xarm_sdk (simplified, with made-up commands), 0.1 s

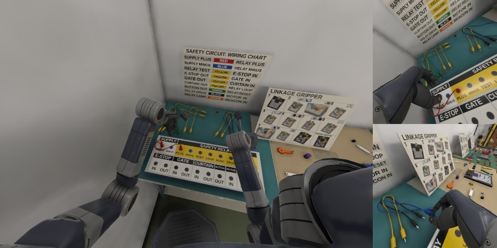R 424 -368 113, 51 -4 -86, -12 -99 -3, 2, tips 15 35 125, 16 58 125, 6 45 64, -10 41 57, -22 41 52. L 480 -19 191, -16 -2 -99, -93 33 14, 24, tips 15 -28 125, 24 -66 125, 6 -67 125, -10 -40 66, -22 -39 60. Base. Head -11 52. Camera 107 -15 707, 61 -12 -78, -19 -98 0
right.set_servo_cartesian([424.3, -368.3, 112.5, -178.2, -30.7, -7.8])
right.set_gripper_position(14)
right.move_thumb(14.8, 34.8, 124.8)
right.move_index(15.9, 57.6, 125.1)
right.move_middle(6.4, 45.1, 63.9)
right.move_ring(-9.7, 41.2, 57.1)
right.move_little(-21.6, 40.7, 51.7)
left.set_servo_cartesian([479.6, -18.5, 191.5, 171.7, -3.9, -108.7])
left.set_gripper_position(211)
left.move_thumb(15.0, -27.7, 124.6)
left.move_index(23.9, -66.0, 125.5)
left.move_middle(6.2, -66.9, 125.4)
left.move_ring(-9.7, -40.4, 66.3)
left.move_little(-21.6, -39.5, 59.6)
base.move(0.0, 0.0, 0.0)
head.move(-11.0, 51.5)

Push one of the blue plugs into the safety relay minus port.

right.set_servo_cartesian([421.6, -318.9, 123.6, -177.5, -37.6, -5.7])
right.set_gripper_position(0)
right.move_thumb(15.9, 43.7, 122.5)
right.move_index(16.9, 48.6, 122.1)
right.move_middle(6.4, 45.4, 62.8)
right.move_ring(-10.2, 42.0, 56.4)
right.move_little(-21.5, 41.5, 50.9)
left.set_servo_cartesian([472.4, -46.0, 196.7, 171.0, -7.3, -117.2])
left.set_gripper_position(212)
left.move_thumb(15.0, -27.5, 124.6)
left.move_index(23.4, -65.5, 124.7)
left.move_middle(6.1, -66.1, 125.1)
left.move_ring(-10.2, -40.4, 66.2)
left.move_little(-21.3, -39.7, 59.7)
base.move(0.1, 0.1, 0.0)
head.move(-10.9, 51.5)
